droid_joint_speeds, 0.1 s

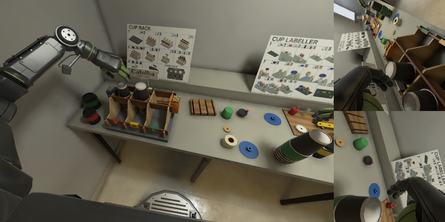R joints 125 107 -112 119 74 -63 -18, 389 -499 237, 18 -38 -91, 91 42 0, 81, tips 15 -2 125, 24 95 126, 6 95 126, -9 40 66, -22 39 60. L joints 81 57 -68 75 114 -73 -88, 568 301 242, 41 -3 -91, 9 100 0, 63, tips 15 -8 124, 24 -86 125, 7 -86 126, -10 -41 66, -21 -39 59. Torso joints 416. Base. Head 8 50. Camera 98 10 600, 63 9 -77, 14 -99 0

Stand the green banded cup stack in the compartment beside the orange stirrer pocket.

[-0.14, 0.02, -0.16, 0.00, -0.17, 0.25, 0.04, 0.15, 0.000, 0.000, 0.000, 0.000, 0.000, 0.000, 0.000, 0.000, 0.000, 0.000, 0.000, 0.000, 0.000, 0.000, 0.000, 0.00, -0.01, 0.00, -0.01, 0.00, 0.00, 0.00, 0.35, 0.000, 0.000, 0.000, 0.000, 0.000, 0.000, 0.000, 0.000, 0.000, 0.000, 0.000, 0.000, 0.000, 0.000, 0.000, 0.000, 0.000, 0.000, 0.00, 0.00, 0.00]
